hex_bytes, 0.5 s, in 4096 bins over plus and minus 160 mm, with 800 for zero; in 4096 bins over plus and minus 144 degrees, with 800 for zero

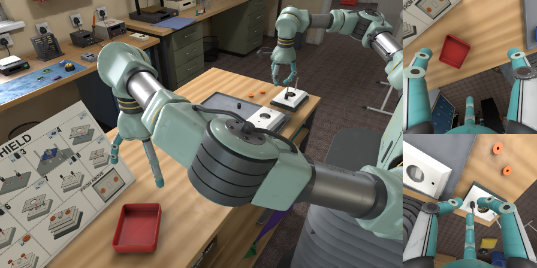R 299 527 994, -1 100 1, 64 0 77, 32, tips 0 -24 147, 21 12 146, -21 12 146. L -150 435 455, 0 100 0, 54 0 84, 142, tips 0 82 147, 71 -41 147, -71 -41 147. Base. Camera 655, -3 62 78, 100 5 0

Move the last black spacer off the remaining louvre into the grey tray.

7028F2825800800800C65800800800800800800800800800805807802800800800000800800800800800800800800800800800800
